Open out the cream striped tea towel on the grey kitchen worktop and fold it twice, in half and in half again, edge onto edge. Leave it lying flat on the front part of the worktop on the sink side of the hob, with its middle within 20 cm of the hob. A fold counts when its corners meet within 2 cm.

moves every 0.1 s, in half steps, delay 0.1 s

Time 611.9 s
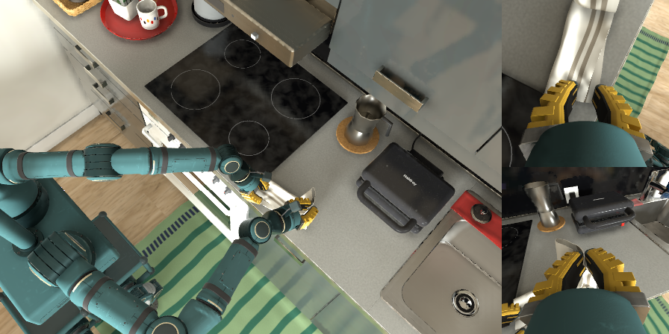C564 R551797360582534545551491414001e460774271 L518825385551584483453510412025e412765381

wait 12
L499502502500500500493
L499504502
L499506502
L499508502
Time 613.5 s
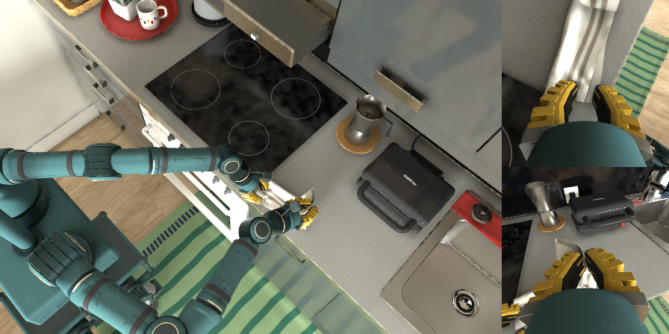C564 R551797360582534545551491414001e460774271 L518826385551584483453510412025e412765381

L499508502501500498500
L499506502
hold
hold
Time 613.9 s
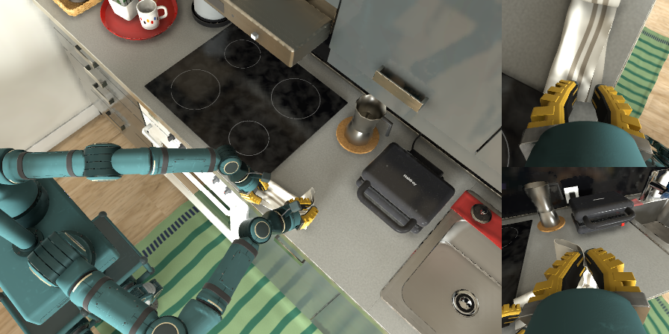C564 R551797360582534545551491414001e460774271 L517827386551584483453511412020e412764381

hold
hold
hold
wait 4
L500502500
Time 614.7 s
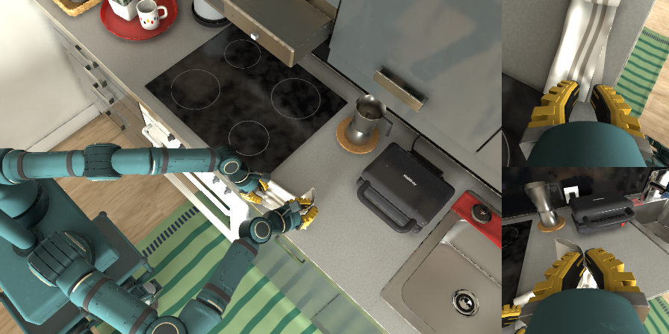C564 R551797360582534545551491414001e460774271 L517827386551584483453511412020e412764381

L500504500
L500504500
L500504500
L500504500
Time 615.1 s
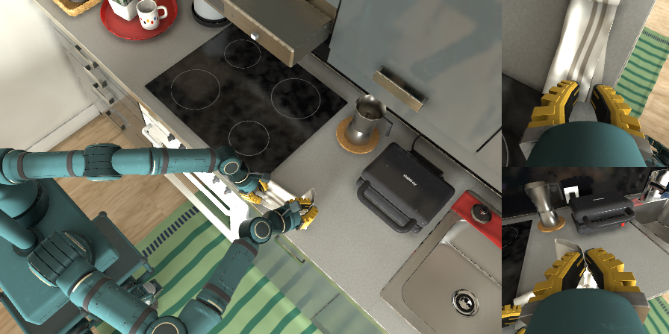C564 R551797360582534545551491414001e460774271 L517828386551584483453511412020e412765381

L500504500
L500504500
L500504500
L500500500
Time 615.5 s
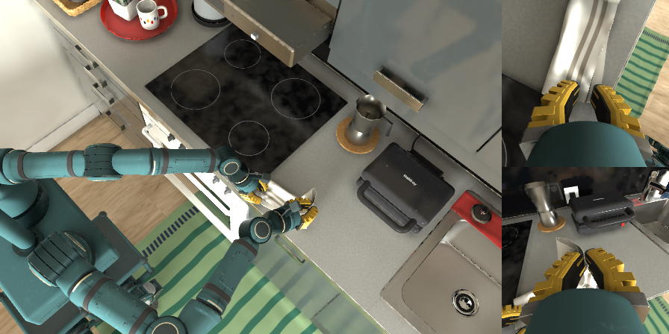C564 R551797360582534545551491414001e460774271 L517828385551584483453511412020e412765381

hold
hold
hold
hold
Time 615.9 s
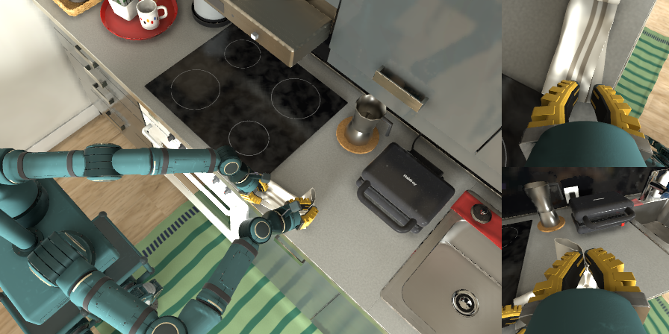C564 R551797360582534545551491414001e460774271 L517828385551584483453510412020e412765381

hold
hold
hold
hold
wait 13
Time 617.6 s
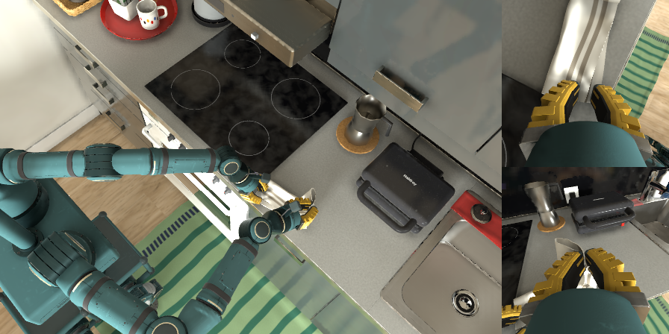C564 R551797360582534545551491414001e460774271 L517828385551584483453511412020e412765381

hold
hold
hold
hold
